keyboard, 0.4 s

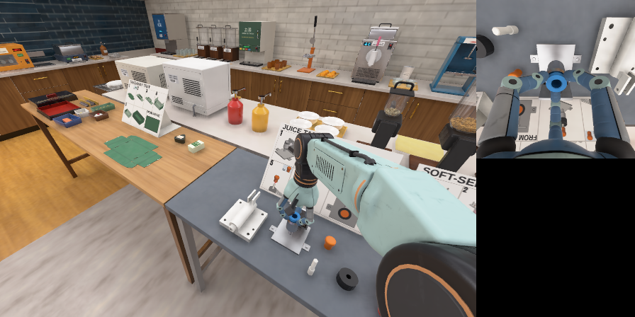R 176 501 383, 0 100 0, -43 0 90, 29, tips 0 -21 146, 20 11 146, -20 11 146. Base. Camera 622, 0 59 81, 100 0 0

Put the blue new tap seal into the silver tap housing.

> r11 z19 thumb 0 -15 1 index 13 7 2 middle -13 7 2
